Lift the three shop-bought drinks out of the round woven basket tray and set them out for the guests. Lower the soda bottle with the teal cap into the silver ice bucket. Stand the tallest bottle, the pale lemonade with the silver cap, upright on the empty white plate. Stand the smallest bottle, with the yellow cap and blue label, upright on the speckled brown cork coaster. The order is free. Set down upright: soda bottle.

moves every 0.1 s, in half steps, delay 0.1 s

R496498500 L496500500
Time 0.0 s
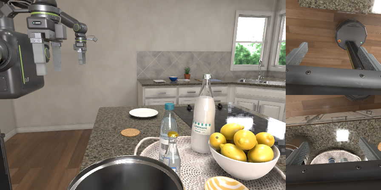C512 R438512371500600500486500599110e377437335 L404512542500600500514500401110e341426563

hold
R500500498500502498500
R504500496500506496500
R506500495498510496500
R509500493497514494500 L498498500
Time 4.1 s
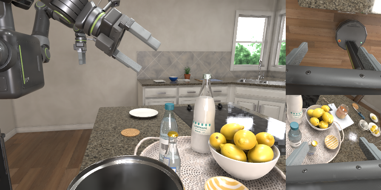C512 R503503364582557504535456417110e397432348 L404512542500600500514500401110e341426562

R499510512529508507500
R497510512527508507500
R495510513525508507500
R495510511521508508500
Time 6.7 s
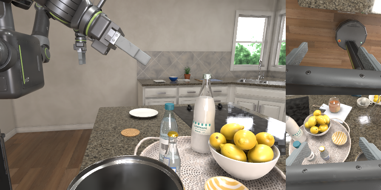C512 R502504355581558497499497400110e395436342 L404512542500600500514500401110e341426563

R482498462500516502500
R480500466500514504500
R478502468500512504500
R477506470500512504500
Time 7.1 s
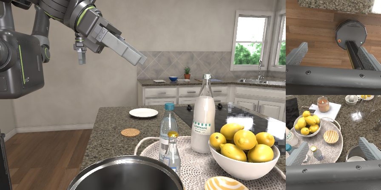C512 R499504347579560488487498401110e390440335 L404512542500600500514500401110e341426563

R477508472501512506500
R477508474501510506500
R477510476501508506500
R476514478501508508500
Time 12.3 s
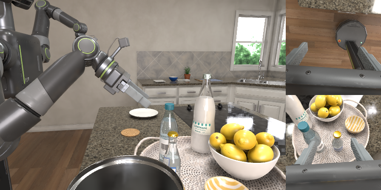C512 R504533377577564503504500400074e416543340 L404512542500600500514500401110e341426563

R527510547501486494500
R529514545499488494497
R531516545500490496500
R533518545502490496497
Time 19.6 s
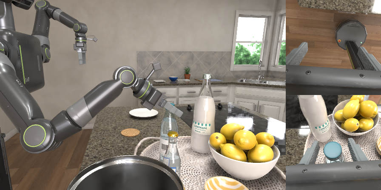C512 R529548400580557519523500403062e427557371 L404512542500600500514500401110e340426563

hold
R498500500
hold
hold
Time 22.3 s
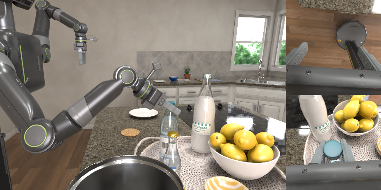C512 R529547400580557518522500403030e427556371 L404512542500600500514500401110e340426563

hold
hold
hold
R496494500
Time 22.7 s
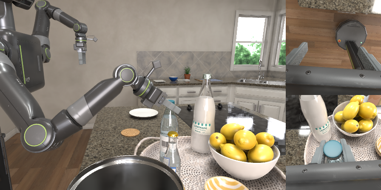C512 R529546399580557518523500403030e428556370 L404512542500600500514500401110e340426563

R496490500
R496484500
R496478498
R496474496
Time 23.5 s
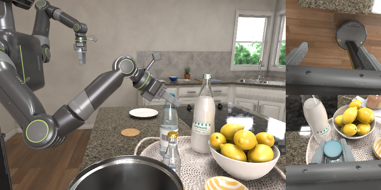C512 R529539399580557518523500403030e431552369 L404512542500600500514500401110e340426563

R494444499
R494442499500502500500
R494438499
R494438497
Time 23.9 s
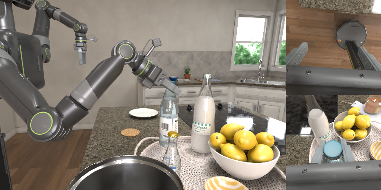C512 R529528399580558518522500402030e435546368 L404512542500600500514500401110e340426563

R493440495500502498500
R491440493
R491438491
R489438489500502500500
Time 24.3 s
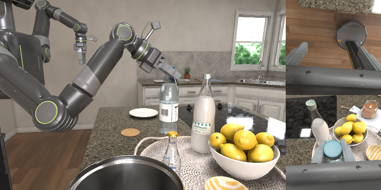C512 R528516398580557517521500402030e440539367 L404512542500600500514500401110e340426563

R487440487500504500500
R484444480500506498500
R481448474500506498500
R478458462500510500500
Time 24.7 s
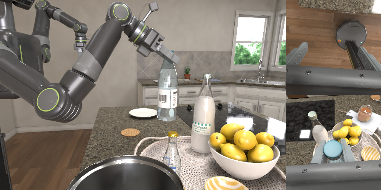C512 R526504395581557515518500402030e443530364 L404512542500600500514500401110e340426563

R477468450500512500500
R476476444500514500500
R478480442500514500500
R480484444498516500500
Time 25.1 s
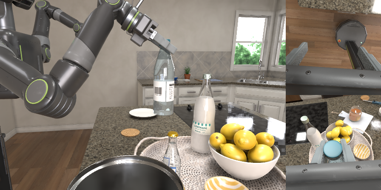C512 R522497385582557508510500400030e441524356 L404512542500600500514500401110e340426563

R480486444498516500500
R480486446500516500500
R480488446500516498500
R480492444500516498500
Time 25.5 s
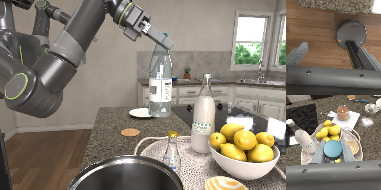C512 R518494372582558498498500400030e437521348 L404512542500600500514500401110e340426563

R480494442500516500500
R478494442500516502500
R478494442500516500500
R478492442498516500500
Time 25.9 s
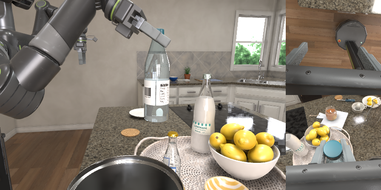C512 R514494360581558489486500401030e431518339 L404512542500600500514500401110e340426563

R478492442498516500500
R478494444500516500500
R478496444500516500500
R478494442500516500500
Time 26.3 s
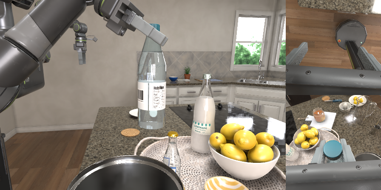C512 R510493347579557479474500403030e424514331 L404512542500600500514500401110e340426563

R478494442500516500500
R478494444500516500500
R478494446498516500500
R478494446498516500500
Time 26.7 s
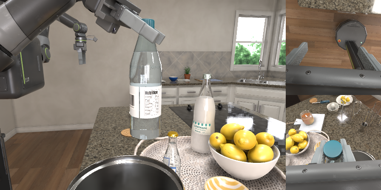C512 R506493333576558469462500407030e416509324 L404512542500600500514500401110e340426563

R478496444500514500500
R476496444500514500500
R472498445500514500500
R472502447500514500500
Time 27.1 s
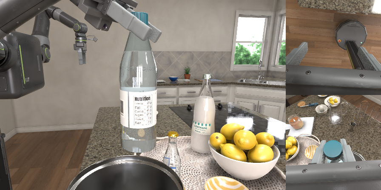C512 R503493321572558461452500412030e408504319 L404512542500600500514500401110e341426563

R473508451498512500500
R480522466498508500500
R486536481500504500500
R491540495
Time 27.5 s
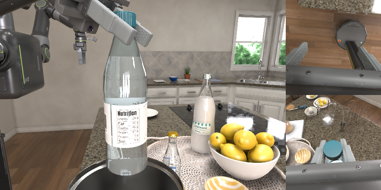C512 R498497310568557455445500417030e398498315 L404512542500600500514500401110e341426563

R494536501
R494530503
R494526505
R494518505
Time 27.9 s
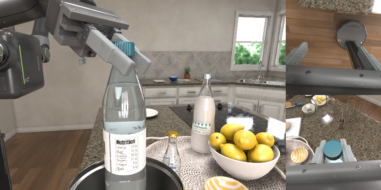C512 R498506309568557454444500417030e394499314 L404512542500600500514500401110e341426563

R494514503
R494506503
R494502503
hold
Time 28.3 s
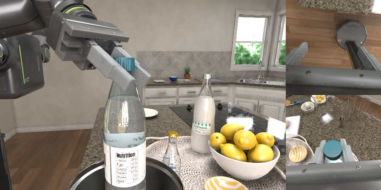C512 R498510309568557454444500417030e393500313 L404512542500600500514500401110e341426563

hold
hold
hold
hold
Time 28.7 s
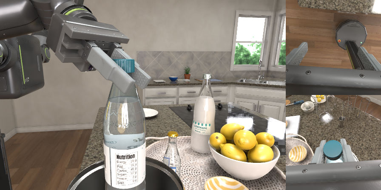C512 R498511309568557454444500417030e393500313 L404512542500600500514500401110e341426563

R492492505
hold
R492494505
hold
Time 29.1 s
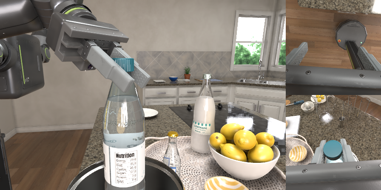C512 R498510309568557454444500417030e393500313 L404512542500600500514500401110e341426563

hold
hold
R496498502
R496500504
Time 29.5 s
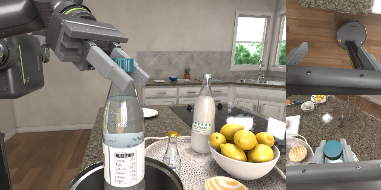C512 R497510309568557454444500417030e393500313 L404512542500600500514500401110e341426563

R494502505
R494506503
R494510503
R494516503
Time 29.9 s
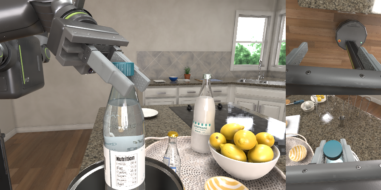C512 R498512309568557454444500417030e393501313 L404512542500600500514500401110e341426563

R494518501
R496522502
R496524502
R496528502
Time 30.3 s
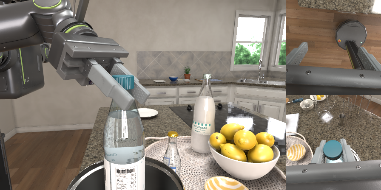C512 R498517309568557454444500417030e392504313 L404512542500600500514500401110e341426563

R494528503
R494530501
R494534501
R494536501
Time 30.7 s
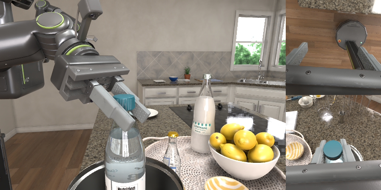C512 R498525309568557454444500417030e391508313 L404512542500600500514500401110e341426563

R494536503
R496534502
R496534504
R494532505
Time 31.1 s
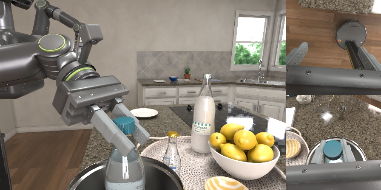C512 R498534309568557454444500417030e391515314 L404512542500600500514500401110e341426563

R494530503
R494528503
R494524505
R496520504
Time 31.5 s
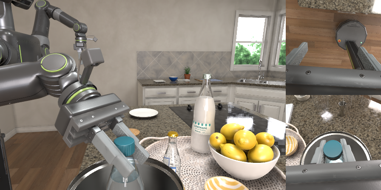C512 R498542309568557454444500417030e390521316 L404512542500600500514500401110e341426563

R496518502
R496514502
R496512502
R496508502
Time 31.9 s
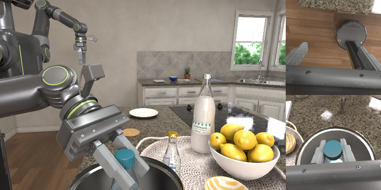C512 R498547309568557454444500417030e389525317 L404512542500600500514500401110e341426563

R496504502
R496500502
R496498502
hold
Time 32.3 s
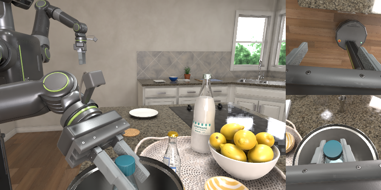C512 R498550309568557454444500417030e389527318 L404512542500600500514500401110e341426563

hold
hold
R496496502
hold
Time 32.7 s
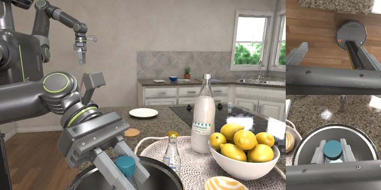C512 R498550309568557454444500417030e389527318 L404512542500600500514500401110e341426563

R496498502
hold
R494496503
hold
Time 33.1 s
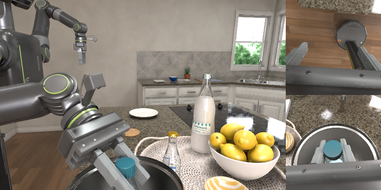C512 R498550309568557454444500417030e389528318 L404512542500600500514500401110e341426563

hold
hold
R496496502500500500536
hold
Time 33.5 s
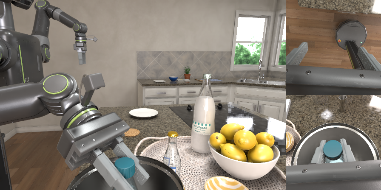C512 R498550309568557454444500417030e389528318 L404512542500600500514500401110e341426563

hold
hold
hold
hold
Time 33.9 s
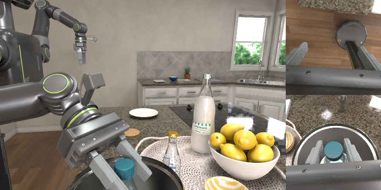C512 R498550309568557455444500417052e389528318 L404512542500600500514500401110e341426563

R498500500
hold
hold
hold
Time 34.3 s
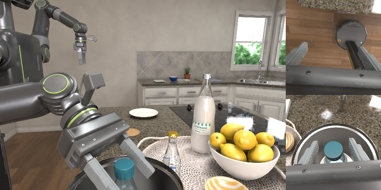C512 R498550309568557455444500417066e389528318 L404512542500600500514500401110e341425562

R496494502 L503498508500500498500
R494492503 L511494511499500494500
R494486505 L520490518499502490500
R494480505 L529488523497504486500
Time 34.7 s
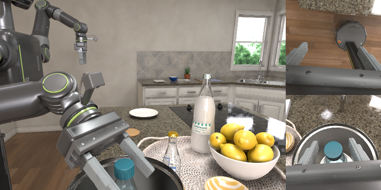C512 R497550309568558455444500417066e389527318 L406512543502600500514500401110e341426563

R492474505 L539488530496504484500
R491468507500500498503 L544488536496506482500
R491464507 L544488539496506478500
R489458509498498500505 L543488542495506476500
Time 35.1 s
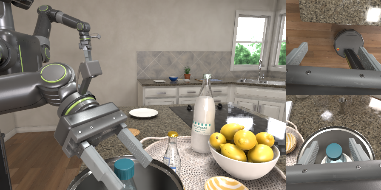C512 R496545310568557455444500417066e389523316 L414509549513599497510496401110e340432571

R486454516498494500500 L543490542498506478500
R486454520500492500513 L541494542498504480500
R491460525500488498500 L538498538498504480500
R493468531500484496506 L538502536498504480500
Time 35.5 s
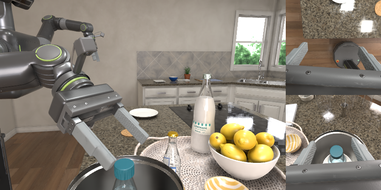C512 R494536313570557457448500415079e387512313 L425507558528596493505491401110e339445583

R496480541498482496500 L534506539498504482500
R503490548498480496504 L530508537498504482500
R508496551498480496500 L532510535498504484500e519610546
R511498551500482496504 L536514532498504484500e522584532
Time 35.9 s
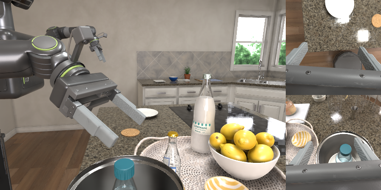C512 R495531321577554466459500409089e385505312 L433508565541591490500489401110e341464594

R513500549500482496500 L533518527499504486500e507538511
R511500549500482496500 L529518523499504486500e493476491
R509498547499484494500 L522518520499502486500e493482495
R511498547499484494504 L522518516501502486500e507550513
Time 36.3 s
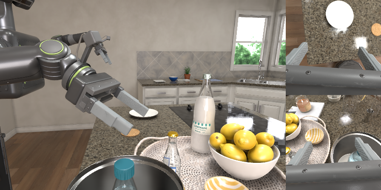C512 R498531333582552476472500404093e388513313 L442512572550585486496487401110e343472597

R513500549498484496500 L524522514499504486500
R514498553498486496500 L528526513499504486500
R514500553499486494500 L525528509499504488500
R513502549501484494504 L523526504499504488500
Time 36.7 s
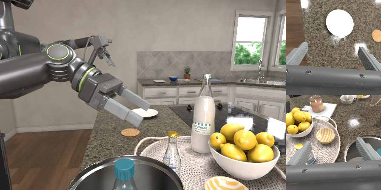C512 R501531344586549485483499401097e392523317 L448517574559580484492487401110e345485600

R513500545500484496500 L522526498501504488500
R513500545500486496500 L521528494501504488500
R515502547501486494500 L523528491499504488500
R517502546501486494503 L525528491499504488500
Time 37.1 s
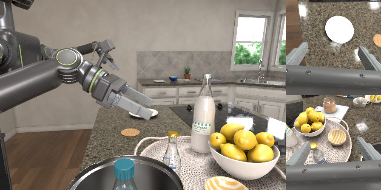C512 R505532354589546495495499400101e397532322 L454524574565574482487487402110e349499601

R517502546500488496500 L525526487501504488500
R519502546500488496500 L524526483501504488500
R519502544501488494500 L526524477501504488500
R519500542501488494500 L525522471501504488500
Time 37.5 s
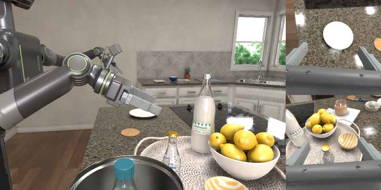C512 R510533365590543504505499400104e403542330 L461530572571568479483488402110e353514599

R519502542500488496500 L525520467501506488500
R519502542500490496503 L525518467499506488500
R517504542501490494500 L526514465499504488500
R519502544501490494504 L526512463501504488500
